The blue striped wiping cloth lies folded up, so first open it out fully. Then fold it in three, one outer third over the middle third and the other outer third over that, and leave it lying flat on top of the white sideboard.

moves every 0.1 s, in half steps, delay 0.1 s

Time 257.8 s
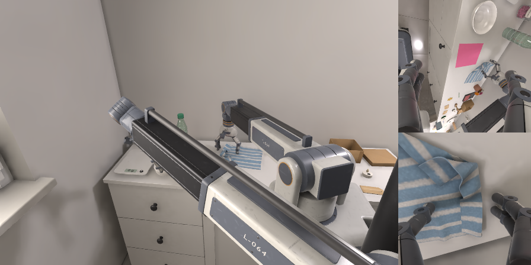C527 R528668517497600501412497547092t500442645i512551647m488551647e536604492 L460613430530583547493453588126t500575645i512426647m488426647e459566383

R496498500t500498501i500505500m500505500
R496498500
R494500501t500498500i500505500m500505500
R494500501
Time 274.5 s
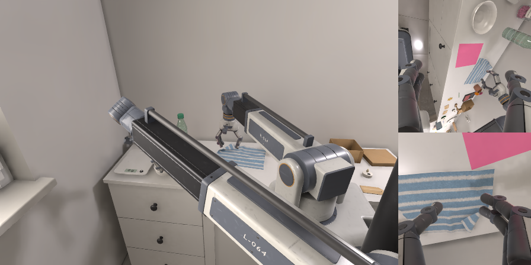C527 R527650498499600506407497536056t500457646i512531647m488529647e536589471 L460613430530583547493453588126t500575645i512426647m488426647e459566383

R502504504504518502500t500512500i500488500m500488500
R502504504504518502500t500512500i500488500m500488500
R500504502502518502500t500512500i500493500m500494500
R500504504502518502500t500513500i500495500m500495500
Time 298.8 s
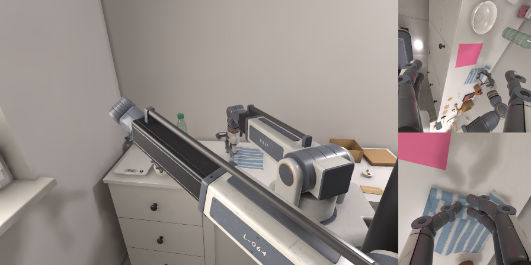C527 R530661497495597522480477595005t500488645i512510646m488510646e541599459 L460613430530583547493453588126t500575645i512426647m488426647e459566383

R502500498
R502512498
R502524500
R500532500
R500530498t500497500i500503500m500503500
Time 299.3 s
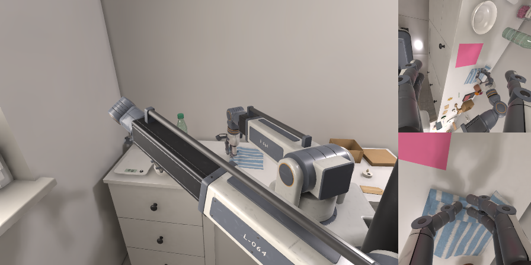C527 R530664497496597522480477595005t500488645i512510646m488510646e541601460 L460613430530583547493453588126t500575645i512426647m488426647e459566383

R500516498496506500500
R502502502492514499500t500495500i500505500m500505500
R501500506490518499500t500493501
R501500506490516499500t500491502i500505501m500505501
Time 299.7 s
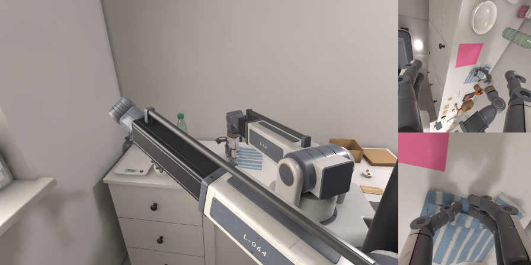C527 R531668498497598519486481597010t500487644i512514646m488514646e540604463 L460613430530583547493453588126t500575645i512426647m488426647e459566383

R502498504492516499500t500490502i500504500
R502498504494516499500t500488502i500505500m500505500
R502500504496514500500t500488502i500504500m500505500
R502500504496512500500t500489502i500504500m500505500
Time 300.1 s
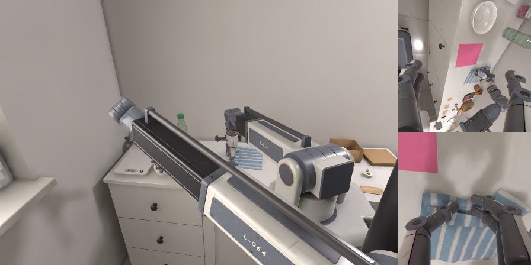C527 R531668499500599514496486599019t500481645i512518646m488517647e539604466 L460613430530583547493453588126t500575645i512426647m488426647e459566383

R502500504496512500500t500489502i500504500m500504500
R502502504496512500500t500488501i500505500m500505500
R502502504496512500500t500488501m500504500
R502502504498510500500t500488501i500505500m500505500
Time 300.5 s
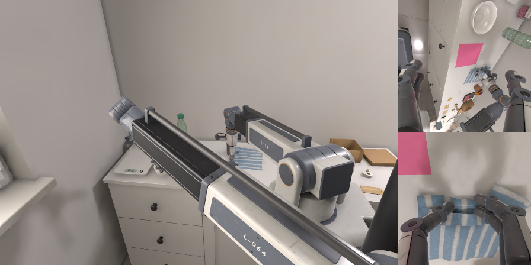C527 R531668500500599511505489599032t500474645i512523647m488523647e538603469 L460613430530583547493453588126t500575645i512426647m488426647e459566383

R502502504498510500500t500489501i500504500m500504500
R504502502498510500500t500489501i500506500m500506500
R504502504498512500500m500504500
R504502504500512500500t500490500i500505500m500505500
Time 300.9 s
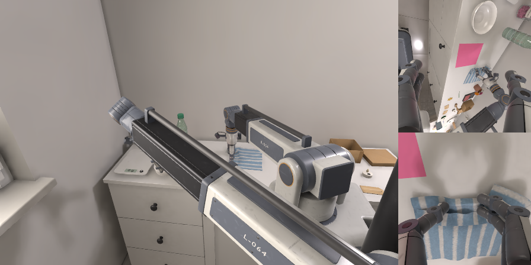C527 R532668501501600509512491599045t500466645i512528647m488528647e538603472 L460613430530583547493453588126t500575645i512426647m488426647e459566383

R504502504500512500500m500504500
R504502502500514500500t500491500i500505500m500505500
R504502502500516502500t500494500m500504500
R506500501500516502500t500493501i500506500m500505500
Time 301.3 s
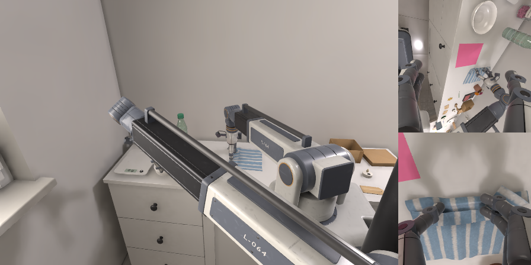C527 R533668502502600507521493597057t500459645i512533647m488533647e539603474 L460613430530583547493453588126t500575645i512426647m488426647e459566383

R506500503500516500500t500495501i500504500m500504500
R506500503500516500500t500495501i500506500m500507500
R508500501500516500500i500504500m500505500
R508500501500518500500t500496500i500506500m500506500
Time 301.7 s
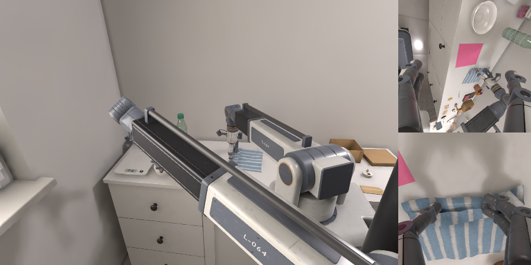C527 R534668503502600506534494594069t500453646i512539647m488539647e540603476 L460613430530583547493453588126t500575645i512426647m488426647e459566383

R506500501500516500500i500504500m500503500
R506500501500514500500t500496499i500507500m500505500
R508500501502514500500i500504500
R508500501502514500500t500496500i500506500m500505500
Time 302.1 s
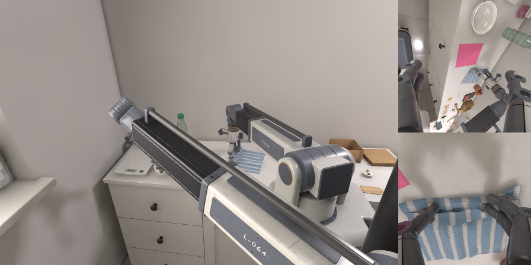C527 R535668504502600505543495590076t500450645i512543647m488543647e540603477 L460613430530583547493453588126t500575645i512426647m488426647e459566383

R506498501500512500500t500498500
R506498501500510500500t500497500i500505500m500505500
R508500501500510500500t500498500i500504500
R508498501500512500500t500497501i500504500m500504500
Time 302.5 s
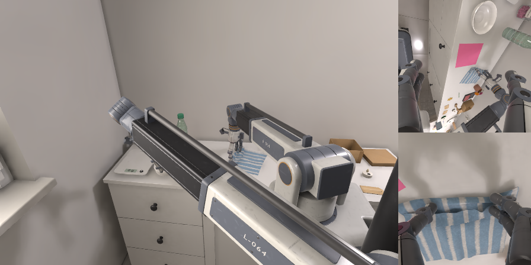C527 R537668505503600504550495586084t500446645i512548647m488548647e541603478 L460613430530583547493453588126t500575645i512426647m488426647e459566383

R508498501500510500500t500497501i500504500m500504500
R508498501502510500500i500504500
R506498501502508500500t500497500i500505500m500505500
R506500501500508500500
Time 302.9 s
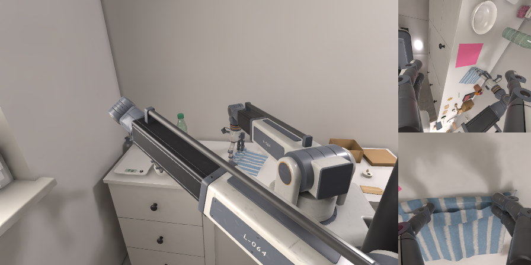C527 R538668505503600504557495582093t500442646i512552647m488552647e543603478 L460613430530583547493453588126t500575645i512426647m488426647e459566383

R506500501500508500500t500496500i500505500m500505500
R508498501500508500500
R506498501502506500500t500496500i500505500m500505500
R506498501502506500500
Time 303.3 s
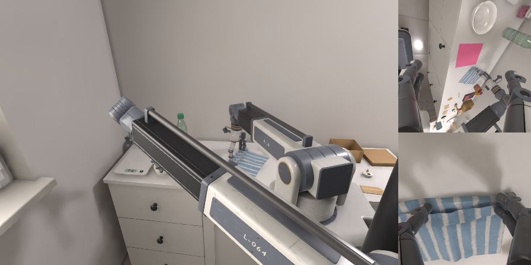C527 R540668506502600503562496579102t500438645i512557647m488557647e544603479 L460613430530583547493453588126t500575645i512426647m488426647e459566383

R506498501500506500500t500496500i500507500m500505500
R506498503
R506498501500504500500t500494499i500506499m500505499
R506498501502506500500t500495499
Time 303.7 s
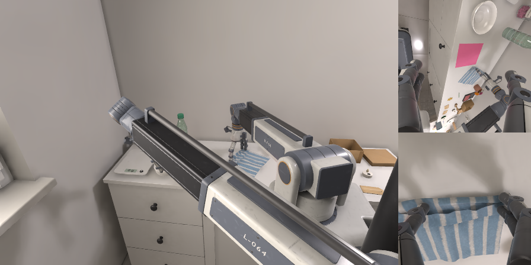C527 R541668506502600503564497577112t500433645i512563647m488562647e545603480 L460613430530583547493453588126t500575645i512426647m488426647e459566383

R506498501t500493499i500504500m500505500
R506498501500504500500t500496499
R506498501t500496500i500505500m500505500
R506498501500504500500t500500501i500503500
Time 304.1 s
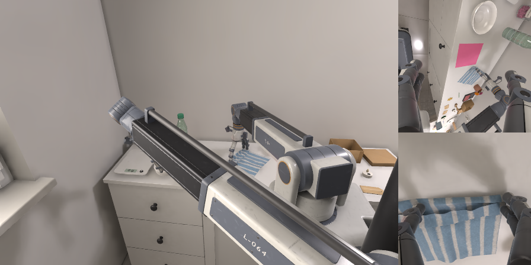C527 R542668507502600503567497574124t500426644i512568647m488568647e546604481 L460613430530583547493453588126t500575645i512426647m488426647e459566383

R506498499t500499502i500505500m500505500
R504496500t500502502i500503500
R504496500t500504502
R502498500
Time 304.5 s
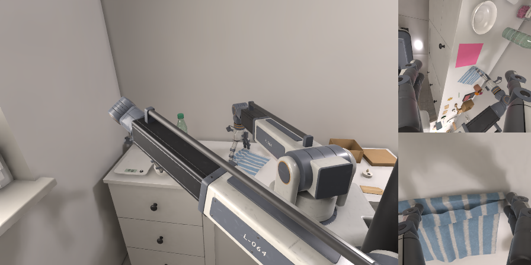C527 R543668507502600502568497573126t500424645i512573646m488573646e547604481 L460613430530583547493453588126t500575645i512426647m488426647e459566383

Rt500504502
hold
hold
hold
R500482498
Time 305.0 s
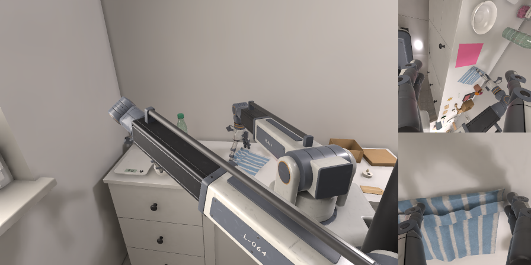C527 R543668508502600502568497573126t500427646i512573646m488573647e547603482 L460613430530583547493453588126t500575645i512426647m488426647e459566383

R500462500
R494446503t500499499
R486436505500500500500t500498499
R475432511498500502500
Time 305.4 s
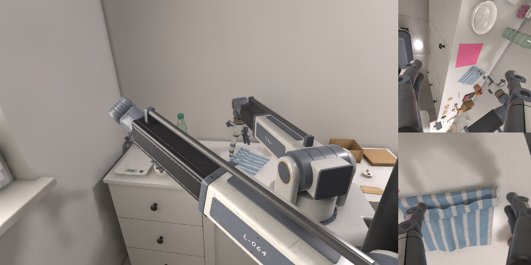C527 R542660508502600503568497573126t500428647i512573646m488573647e546598482 L460613430530583547493453588126t500575645i512426647m488426647e459566383

R468434517496500504500t500498499
R472444517
R479456512498500502500
R486474505
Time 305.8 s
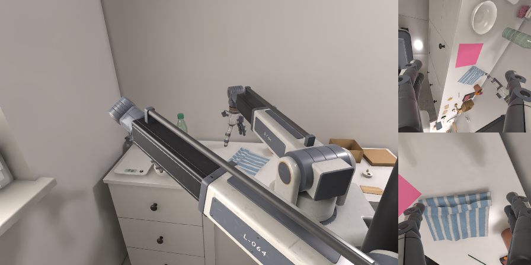C527 R536648512500600501568499573126t500426646i512573646m488573647e542588486 L460613430530583547493453588126t500575645i512426647m488426647e459566383

hold
hold
hold
R502498496500490500500t500505500i500495500m500495500
R504502496500478500500
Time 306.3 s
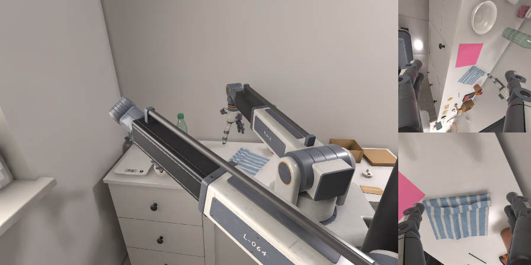C527 R535646513500600500568500573126t500426645i512573646m488573647e541585488 L460613430530583547493453588126t500575645i512426647m488426647e459566383

R504502496500474500500t500505500i500495500m500495500
R504502496500472500500t500504500i500495500m500496500
R503502494500472500500t500503500i500495500m500496500
R503504494500474500500t500503500i500495500m500496500
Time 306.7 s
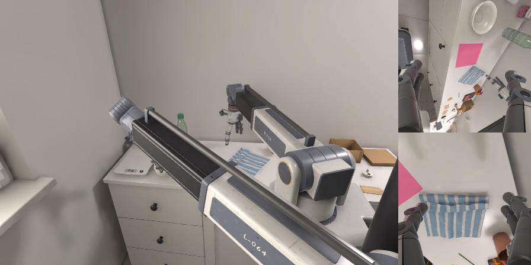C527 R535647512500600500554500584118t500432646i512567647m488567647e541586487 L460613430530583547493453588126t500575645i512426647m488426647e459566383

R504504496500474500500t500503500i500496500m500496500
R504502496500472498500t500503500i500496500m500496500
R504502496500472498500t500503500i500496500m500496500
R501502494500472500500t500503500i500495500m500496500
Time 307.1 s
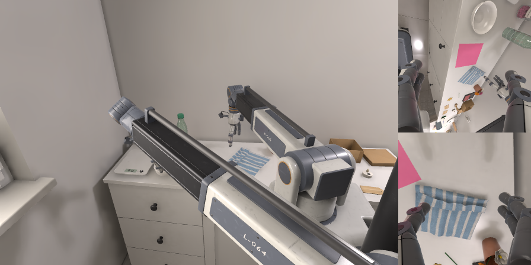C527 R536648511500600500533500594108t500436646i512560647m488561647e542587487 L460613430530583547493453588126t500575645i512426647m488426647e459566383

R502502496500474500500t500503500i500495500m500496500
R504502496502474500500t500503500i500495500m500496500
R504502496502474500500t500503500i500495500m500496500
R503502494500474500500t500503500i500495500m500496500
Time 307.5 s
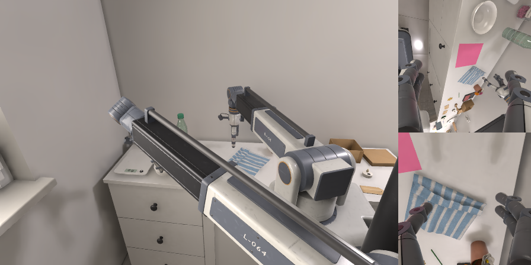C527 R536649511500600500517500599100t500439646i512556647m488558647e542588486 L460613430530583547493453588126t500575645i512426647m488426647e459566383

R502502496500472500500t500503500i500495500m500496500
R504502496500472500500t500504500i500495500m500496500
R504502496500474500500t500504500i500495500m500496500
R504504496500474500500t500504500i500495500m500496500
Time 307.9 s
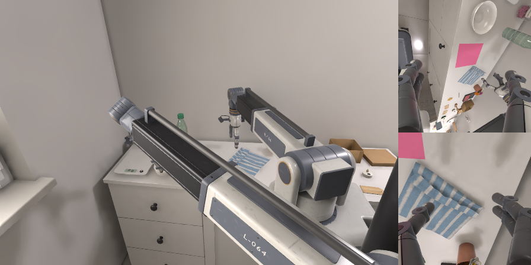C527 R537651510500600500496500600091t500443646i512550647m488553647e543589486 L460613430530583547493453588126t500575645i512426647m488426647e459566383

R502504496500472500500t500504500i500495500m500496500
R503502494500472500500t500504500i500495500m500495500
R503502494500474500500t500504500i500495500
R504502496500474500500t500504500i500495500m500495500
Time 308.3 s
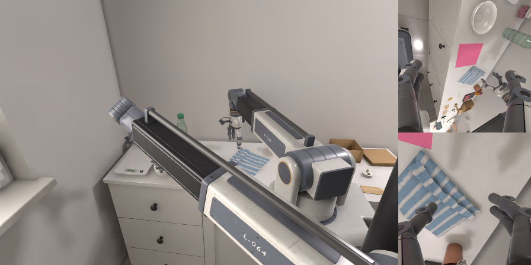C527 R537652510500600500474500596081t500448646i512544647m488548647e543590485 L460613430530583547493453588126t500575645i512426647m488426647e459566383

R504502496500472500500t500504500i500495500m500495500
R504502496500472500500t500504500i500495500m500495500
R502504496500474500500t500504500i500495500m500495500
R502504496500474500500t500504500i500495500m500495500
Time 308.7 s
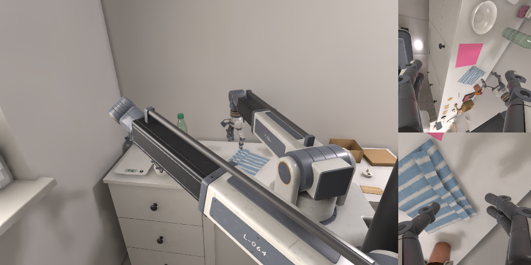C527 R538653509500600500455500589071t500453646i512538647m488543647e544592485 L460613430530583547493453588126t500575645i512426647m488426647e459566383

R503502494502474500500t500504500i500495500m500495500
R504502496502474500500t500504500i500495500m500495500
R504502496500472500500t500505500i500495500m500495500
R504502496500472498500t500505500i500495500m500495500
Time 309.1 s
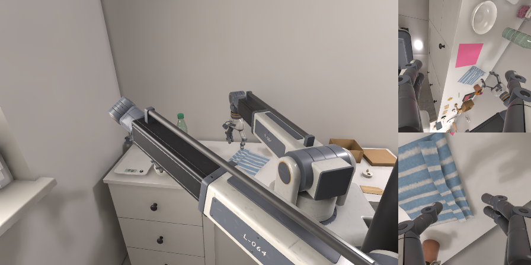C527 R538654509500600500440500580062t500457646i512534647m488538647e544592484 L460613430530583547493453588126t500575645i512426647m488426647e459566383

R504502496500474498500t500505500i500495500m500495500
R502502496500474500500t500505500i500495500m500495500
R502502496500472500500t500505500i500495500m500495500
R503502494500472500500t500505500i500495500m500495500
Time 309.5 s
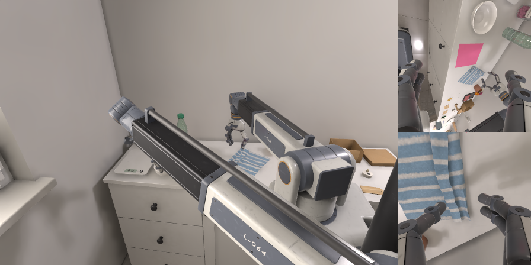C527 R539656508501600500424500565050t500463646i512528647m488532647e544594483 L460613430530583547493453588126t500575645i512426647m488426647e459566383

R503504494500474500500t500505500i500495500m500495500
R504504496500474500500t500506500i500495500m500494500
R504502496500472500500t500506500i500495500m500494500
R504502496500472500500t500506500i500495500m500494500
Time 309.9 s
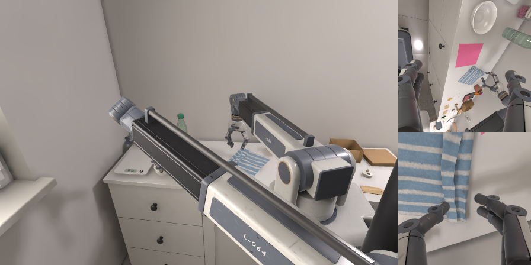C527 R539657507501600500413500550040t500468646i512523647m488527647e544594483 L460613430530583547493453588126t500575645i512426647m488426647e459566383

R504502496500474500500t500506500i500495500m500494500
R502502496500474500500t500506500i500495500m500494500
R501502494500474500500t500506500i500495500m500494500
R501502494500472500500t500506500i500495500m500494500
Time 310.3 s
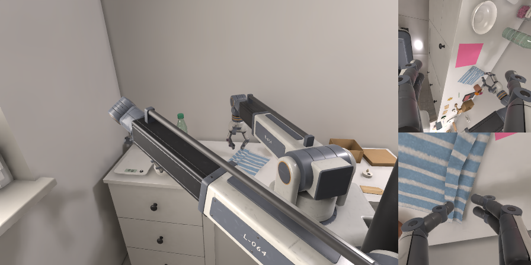C527 R540658507500600500405500532026t500475646i512517647m488520647e545595482 L460613430530583547493453588126t500575645i512426647m488426647e459566383

R504502496502472500500t500506500i500495500m500494500
R504502496502474500500t500506500i500495500m500494500
R504502496500474500500t500506500i500495500m500494500
R504502496500474498500t500506500i500495500m500494500
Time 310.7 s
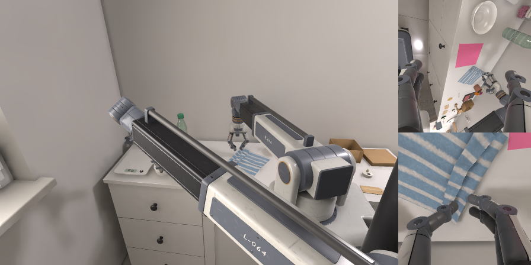C527 R540659506500600501400500510011t500483646i512511647m488513647e545597481 L460613430530583547493453588126t500575645i512426647m488426647e459566383

R504504496500472498500t500506500i500495500m500494500
R502504496500474500500t500506500i500495500m500494500
R502500496500484500500t500506500
Ri500499499m500498499
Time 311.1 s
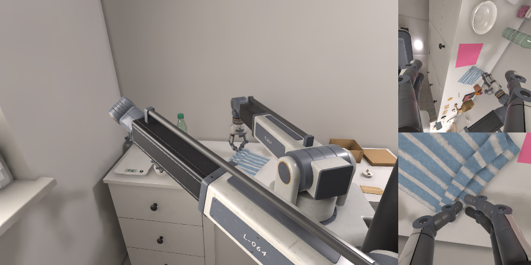C527 R541661506501600500400501491000t500490646i512506647m488506647e546598481 L460613430530583547493453588126t500575645i512426647m488426647e459566383

Rt500508496i500493497m500493497
Rt500516492i500488494m500487494
Rt500526483i500479488m500479488
R500502498t500519489i500485492m500485492
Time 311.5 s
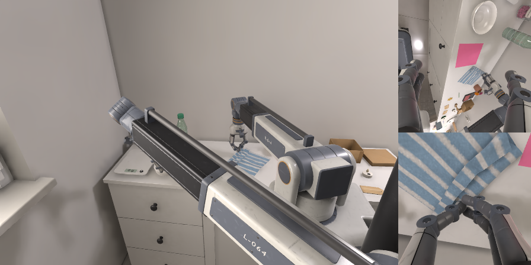C527 R541661506501600500401501490000t500496644i512502645m488502646e545598481 L460613430530583547493453588126t500575645i512426647m488426647e459566383

R500516498t500510494i500491496m500492496
R502530498t500504498i500497499m500497499
R502534500t500497501i500502501m500502501
R502528500
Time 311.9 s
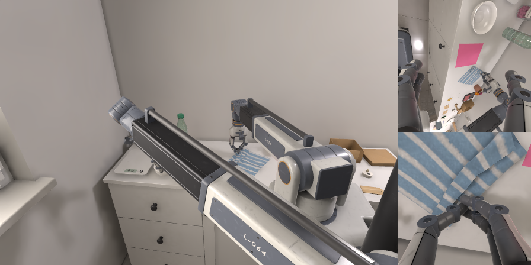C527 R541665506501600500401501490000t500496644i512501645m488501645e545601481 L460613430530583547493453588126t500575645i512426647m488426647e459566383

R506514499t500497500i500504500m500504500
R508500499t500493501i500508501m500508501
R510500499t500491501i500510501m500511501
R508498497t500491501i500510501m500510501
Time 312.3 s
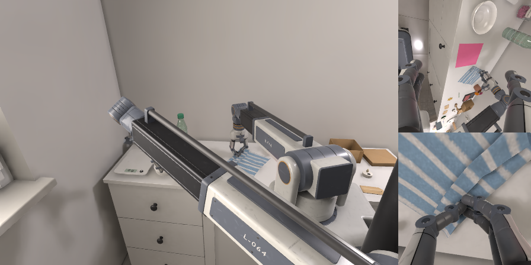C527 R542668506501600500401501490000t500493644i512504645m488504646e546604481 L460613430530583547493453588126t500575645i512426647m488426647e459566383

R506498497t500491501i500511501m500511501
R506500499t500490501i500512501m500512501
R506500499t500490501i500512501m500512501
R506500499t500489501i500513501m500513501
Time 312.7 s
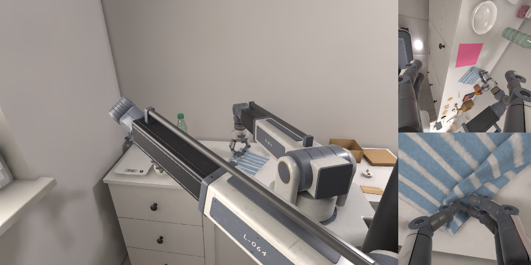C527 R543668506501600500401501490014t500483645i512515645m488515646e548604481 L460613430530583547493453588126t500575645i512426647m488426647e459566383

R506500497t500490501i500511501m500511501
R506500497t500490501i500512501m500512501
R506500499t500492501
R506500499t500492501i500511502m500510501
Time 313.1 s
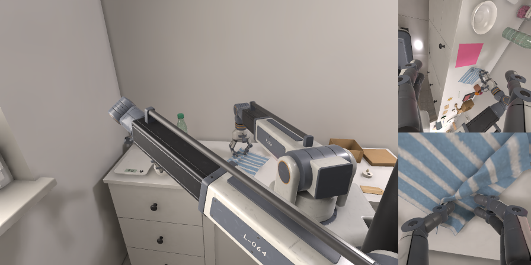C527 R544668506501600500401501490034t500474645i512525646m488525646e549604481 L460613430530583547493453588126t500575645i512426647m488426647e459566383

Ri500508501
R504500498t500497500i500506501m500505500
R506500499500500498500t500503499i500499500m500499500
R506500499t500505499m500497500
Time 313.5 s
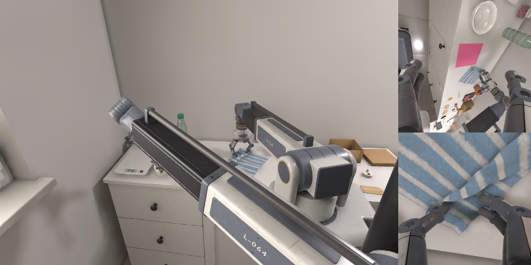C527 R545668506501600500401501490044t500469646i512530646m488530646e549604481 L460613430530583547493453588126t500575645i512426647m488426647e459566383

R506500499t500503499m500497500
R508500497t500497500i500501500m500501500
R508500497t500495501i500503501m500503501
R506500499t500493501i500506501m500506501
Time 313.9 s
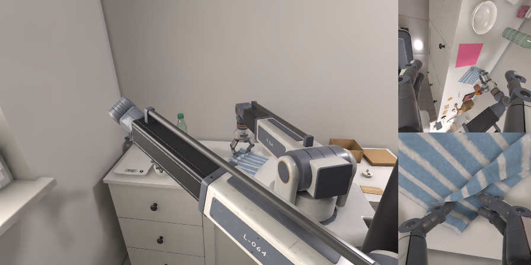C527 R546668506501600500401501490040t500472645i512529646m488529646e550604481 L460613430530583547493453588126t500575645i512426647m488426647e459566383

R506500499i500506501m500506501
R508500499t500494500i500508500m500508500
R506500499i500508500m500508500
R506500499t500494500i500509500m500509500
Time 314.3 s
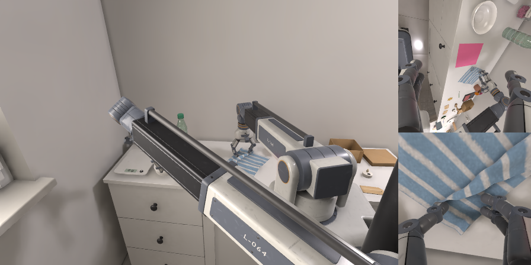C527 R548668506501600500401501490051t500465646i512534646m488534647e551604482 L460613430530583547493453588126t500575645i512426647m488426647e459566383

R506500499t500496500i500508500m500508500
R506500497500500498500t500495500i500509500m500509500
R506500497i500508501m500508500
R506500499t500495500i500509501m500509500
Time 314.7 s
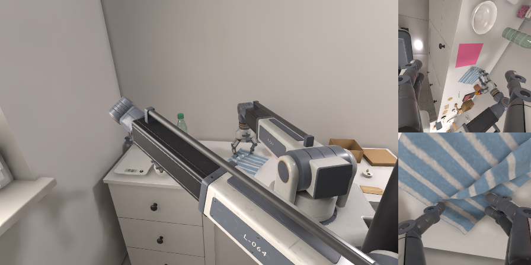C527 R549668507501600500401501490064t500460646i512541646m488542646e552604482 L460613430530583547493453588126t500575645i512426647m488426647e459566383

R506500499
R506500499502500498500t500495500i500508500m500507500
R506500499
Rt500495500i500507500m500505500
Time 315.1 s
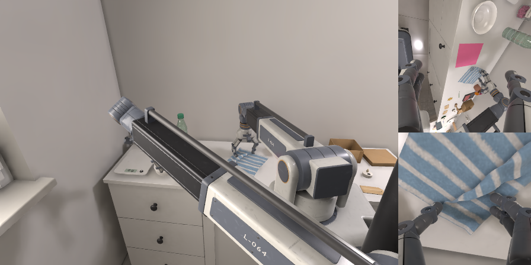C527 R550668507502600500401502490076t500455646i512548647m488549646e553604482 L460613430530583547493453588126t500575645i512426647m488426647e459566383

R504500498i500505500
R506500497t500495500i500506500m500504500
R506500499
R506500499i500503500
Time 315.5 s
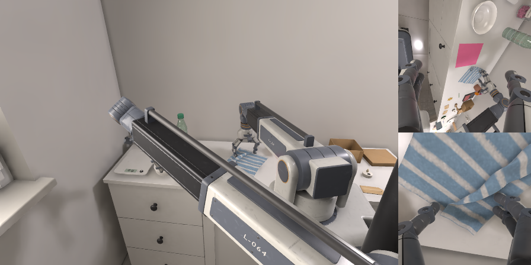C527 R551668507502600501401502490087t500451646i512554646m488554646e554604482 L460613430530583547493453588126t500575645i512426647m488426647e459566383

Ri500501500m500499500
Ri500499500m500498500
Ri500498500m500497500
Ri500497500m500496500
R500490496i500496501m500496501
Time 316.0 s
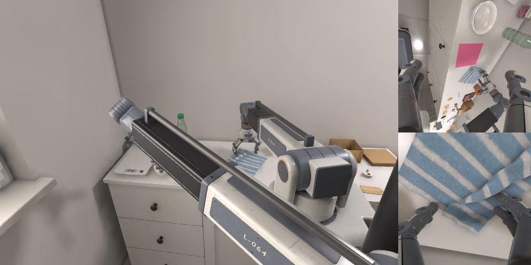C527 R552668507502600501401502490090t500448646i512556646m488555646e554604482 L460613430530583547493453588126t500575645i512426647m488426647e459566383

R499466494i500495501m500495501
R498444484
R496434458500500500500i500498500m500499500
R491434435500500502500
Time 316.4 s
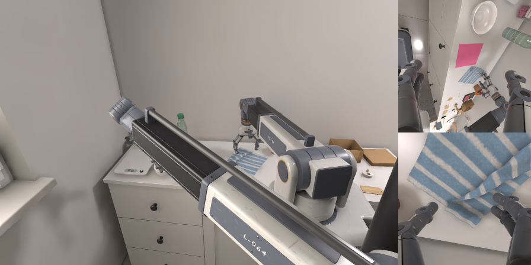C527 R552661505502600501401502490086t500448646i512552647m488551647e554599480 L460613430530583547493453588126t500575645i512426647m488426647e459566383

R487440417
R489448415498500502500
R490456427498500502500
R493466446498500502500
